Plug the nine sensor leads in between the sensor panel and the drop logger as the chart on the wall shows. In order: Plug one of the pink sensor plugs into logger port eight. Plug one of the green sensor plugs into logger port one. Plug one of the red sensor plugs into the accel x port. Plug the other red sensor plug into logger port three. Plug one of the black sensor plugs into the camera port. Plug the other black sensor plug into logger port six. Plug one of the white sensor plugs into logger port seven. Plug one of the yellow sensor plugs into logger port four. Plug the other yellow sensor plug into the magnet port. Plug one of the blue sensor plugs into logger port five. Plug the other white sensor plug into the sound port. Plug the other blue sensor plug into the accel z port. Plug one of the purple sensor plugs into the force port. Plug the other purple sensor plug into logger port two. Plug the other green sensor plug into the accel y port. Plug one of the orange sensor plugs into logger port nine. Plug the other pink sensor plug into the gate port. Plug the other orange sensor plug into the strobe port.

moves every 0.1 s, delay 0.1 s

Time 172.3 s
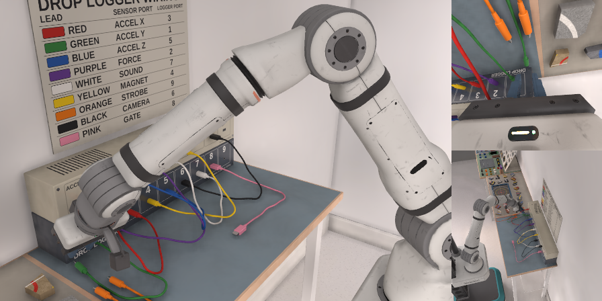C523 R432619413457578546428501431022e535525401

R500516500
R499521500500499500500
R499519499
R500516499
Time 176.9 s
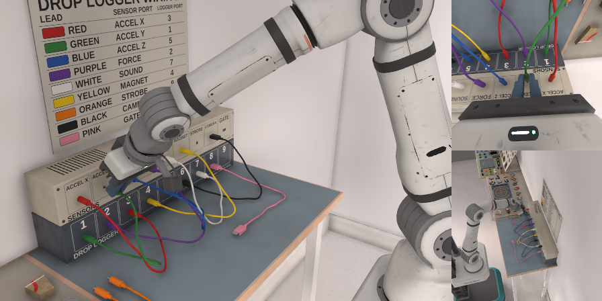C523 R445600434450578538440501420010e557512411

R498499502
R497500501
hold
hold
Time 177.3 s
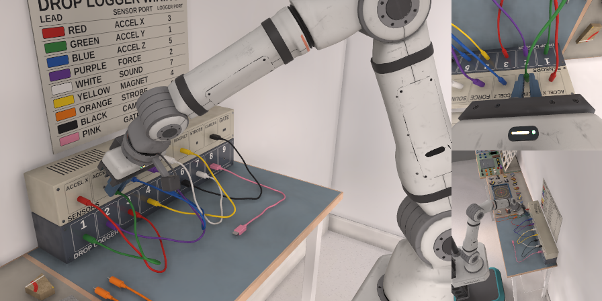C523 R444600435450578538440501420010e556513412

R499500500
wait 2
R496500502
R493500505
R490500507
R490500507
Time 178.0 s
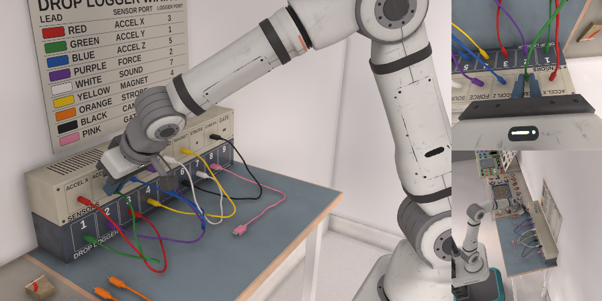C523 R443600436451578538440501420010e555513412

R491500506
hold
hold
hold
R497500501
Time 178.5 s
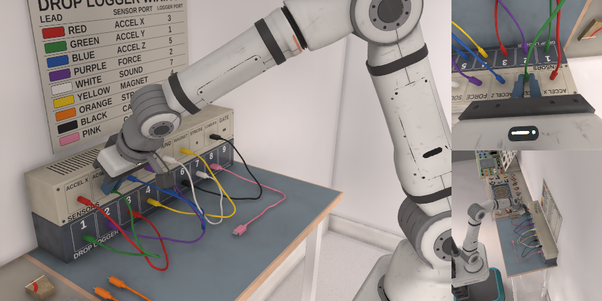C523 R442601437451579537440501420010e554514412

R500500499
hold
R501500499
hold
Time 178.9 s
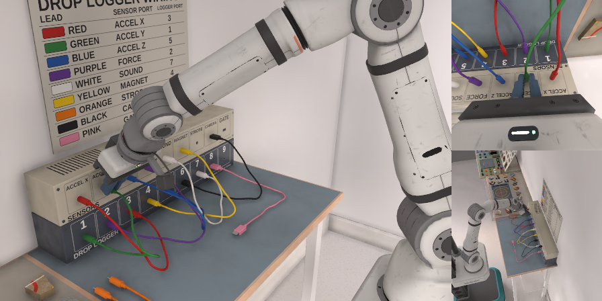C523 R442601437450578538440501420010e555513412

hold
R499500500500499500514
R498500501500499500512
R498500501500500500500
hold
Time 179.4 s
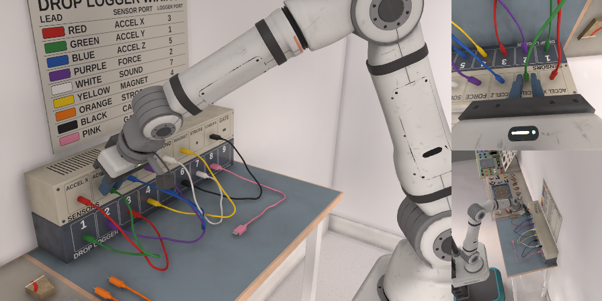C523 R442601437450578538441501420024e554513412

hold
hold
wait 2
R507490495
R514479490
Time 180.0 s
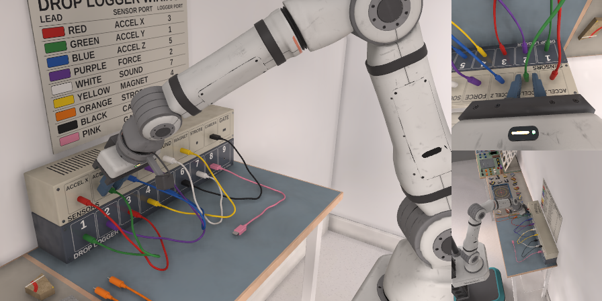C523 R442601437450578538440501420022e556513412

R522466482
R524463475499500499500
R519471469498499497500
R512483467497499496500
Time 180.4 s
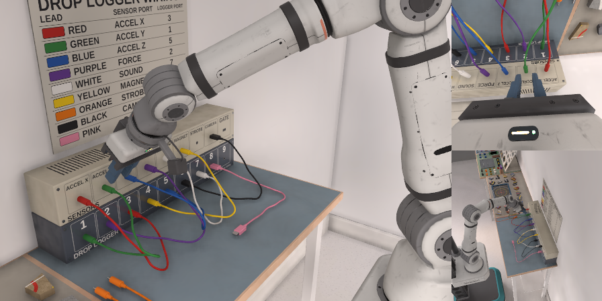C523 R449589430450578537440500420022e565510410

R504495472497499496500
R500501478498500496500
R498510477498500496500
R496519473497499496500
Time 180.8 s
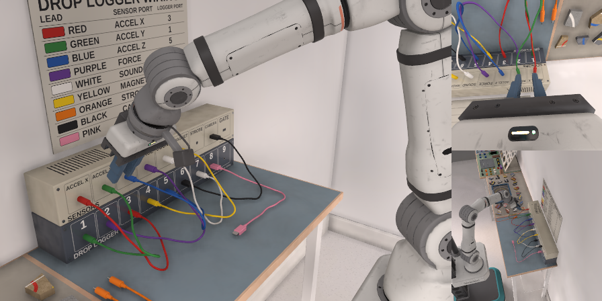C523 R452585419454582534441501419022e567509408

R497535473497499497500
R497549478498500498500
R498559484499500498500
R499559488
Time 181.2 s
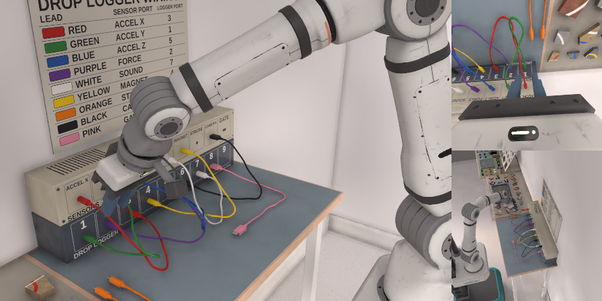C523 R451598408457585531442501419022e560512405

R500547491
R500532493
R500516497
R500506499
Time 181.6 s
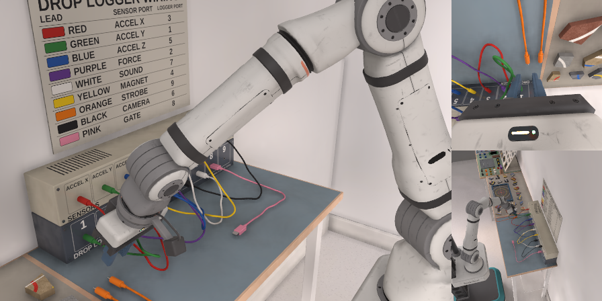C523 R450618404458585531442501419022e550516402

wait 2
R500499500
hold
R500499500
R500499500
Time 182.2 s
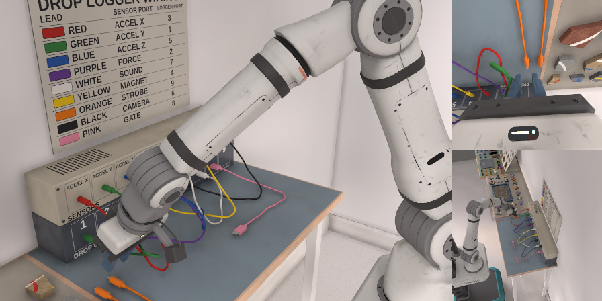C523 R450619404458585531442501419022e549516402

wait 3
R500507499499500499500
R501515498498500497500
R501520498498500497500
R501519499498500498500
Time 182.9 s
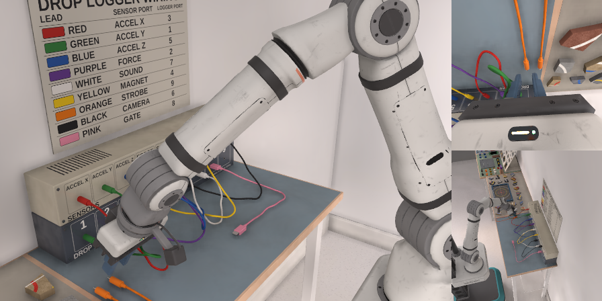C523 R450623403460587529442501419022e547518402

R501517499
R500514499
R501508500
R501503500
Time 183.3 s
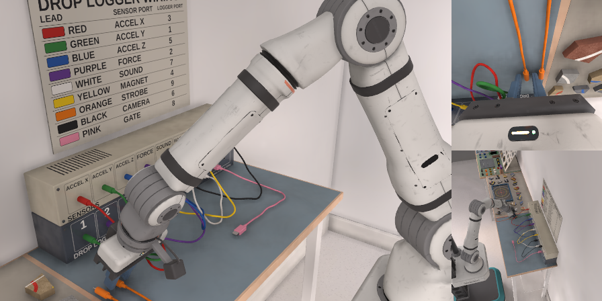C523 R450630403461588528442500419022e544519401

hold
R500500500500500500478
hold
hold
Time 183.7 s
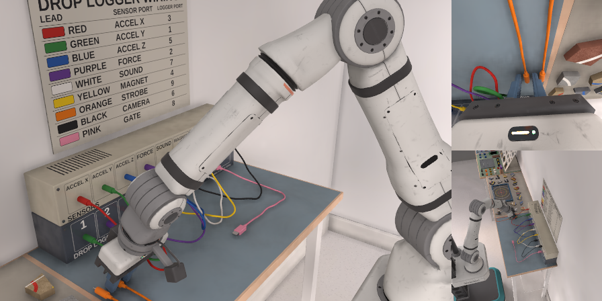C523 R451630403461588528442500419020e544519401

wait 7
R499501500
hold
hold
R502488498
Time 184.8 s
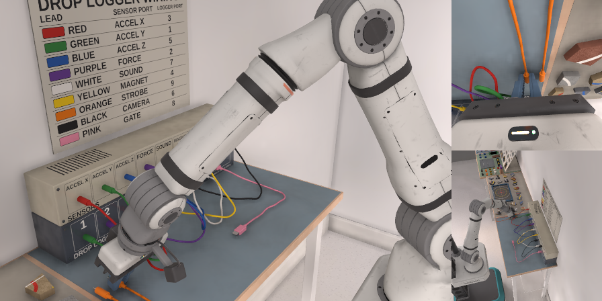C523 R450630403461588528442500419010e544519401

R505473496
R507452495
R504439496501501501500
R494431502503503503500
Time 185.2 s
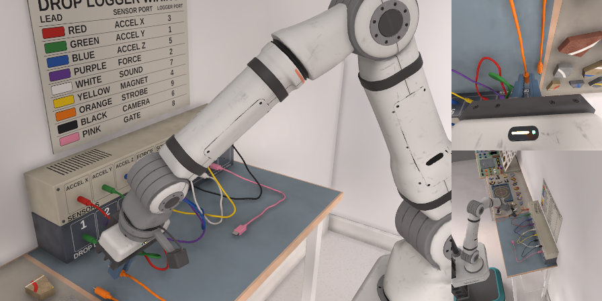C523 R452620402461588528442500419010e550516402

R484431508505504505500
R477433512505505507500
R474434514506505508500
R473434514506505508500
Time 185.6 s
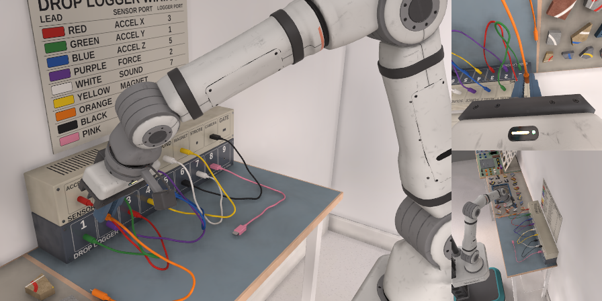C523 R446588405456583536437500422010e558512403

R473435513506505507500
R474435512505505506500
R476435511505504505500
R478436510505503504500
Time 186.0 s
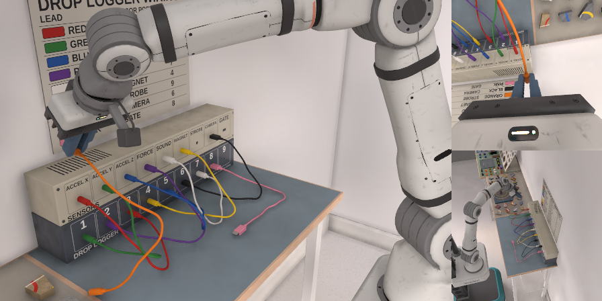C523 R435561410452576545432500427010e553514403

R480437509504503504500
R484440509503503503500
R490446510502503502500
R503457512500505500500
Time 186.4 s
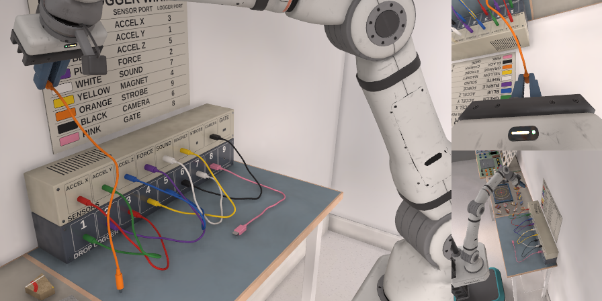C523 R428536414451572550429501430010e544519402

R518467516498508498500
R538474522496512496500
R554478527493516495500
R565481531491518494500
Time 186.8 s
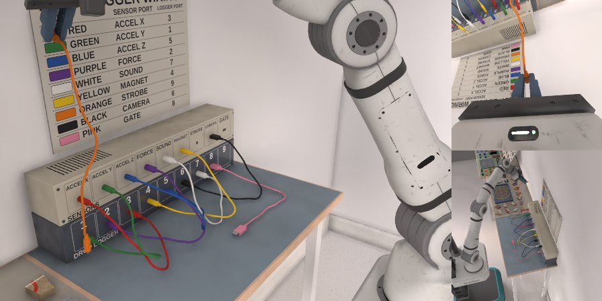C523 R435524420458574553422501437010e543519403

R569484533490519493500
R571491534490520494500
R572497535489521494500
R572504534489521495500
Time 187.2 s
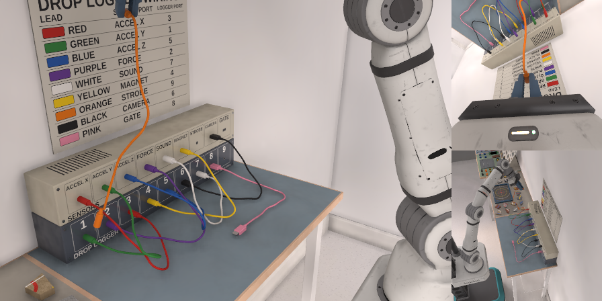C523 R466518434480584550407500463010e563510410

R570511533488520496500
R569517532488520497500
R569518532488520498500
R568519531489520499500
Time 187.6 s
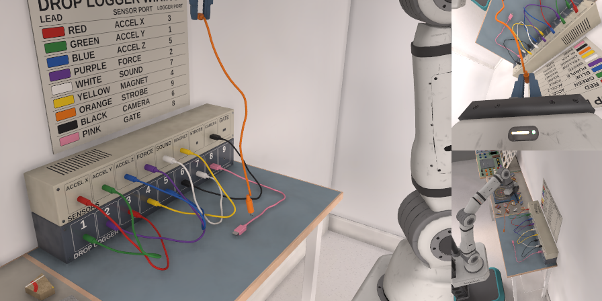C523 R495522447496592538400500490010e584506413

R566519530489519499500
R559521527490517500500
R548523524492514500500
R533525517495509500500
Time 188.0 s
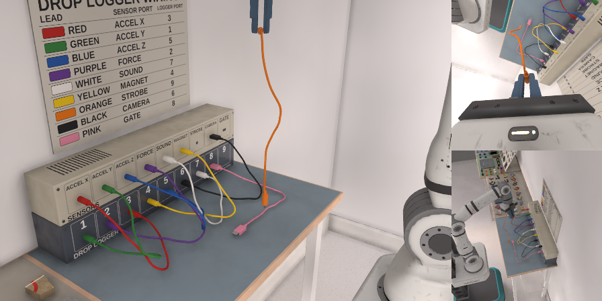C523 R521531459504597523401500515010e599506408

R519525511497505500500
R508524507
R504524508500498500500
R505530516500492500500
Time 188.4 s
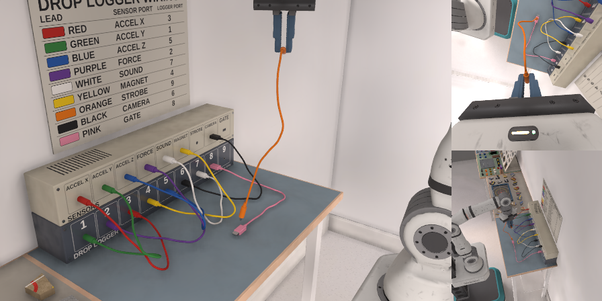C523 R528539463505598519402501522010e602506406

R507539528500486500500
R510545540500479500500
R512547546500474500500
R513549549501472500500
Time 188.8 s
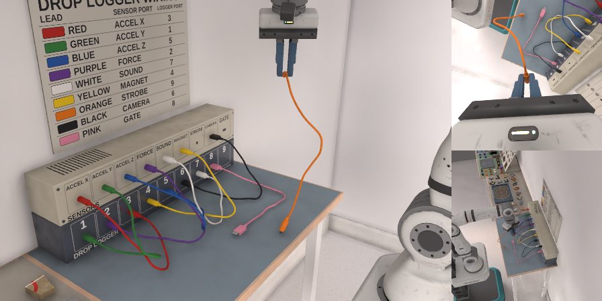C523 R532557475501598519400501499010e601506404

R509552550502472501500
R500554546504472502500
R488556541507472503500
R475557535509474504500
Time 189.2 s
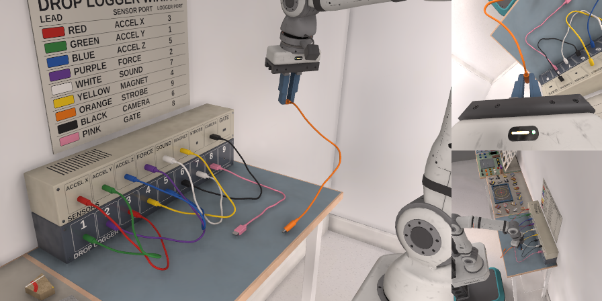C523 R535576492492598520406500465010e595506408

R466557529510476506500
R460556526510477508500
R459555524510478509500
R461552522509481509500
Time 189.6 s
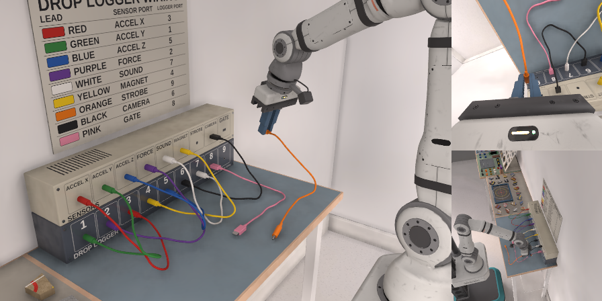C523 R521602507475593527427500432010e583507425

R465546520507485507500
R474536516504491505500
R482526512
R491514506501498501500
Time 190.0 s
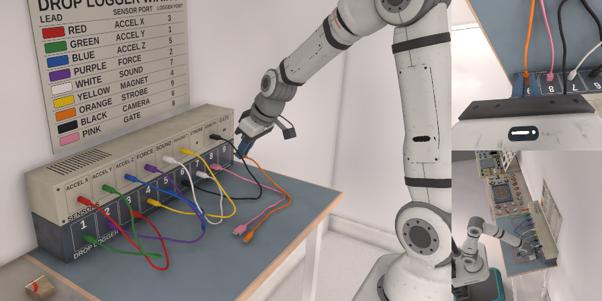C523 R508619514462588529440501420010e573512439

hold
R499500500500500500500
hold
hold
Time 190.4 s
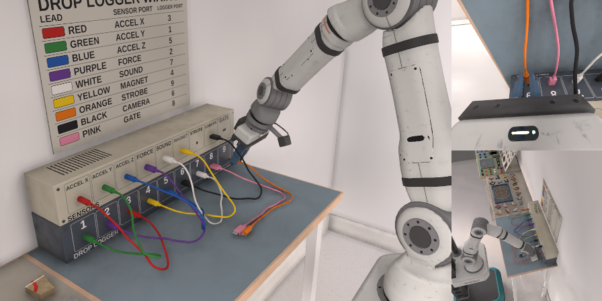C523 R507622515462588529441501419010e572512440

R496499502
R492499504
R492500504
R495500503
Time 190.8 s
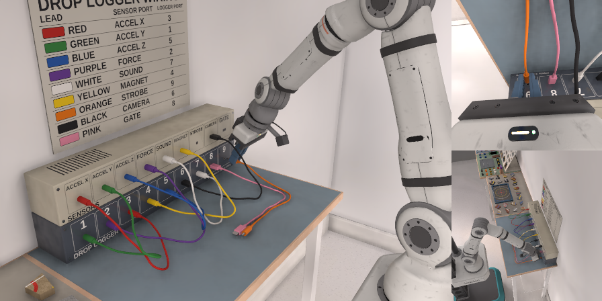C523 R505622516462588529441501419010e571513441

R497500501
R497500501
R497500501
R496500501
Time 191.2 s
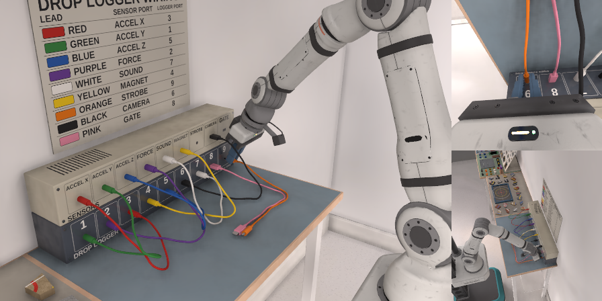C523 R504622517462588529441501420010e570513442

R497500501
hold
hold
R495500502
R493500504
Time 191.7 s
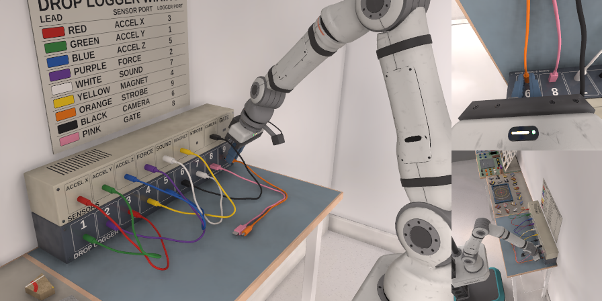C523 R504622517462588529441501419010e570514442

R492500505
R491500506
R492500505
hold
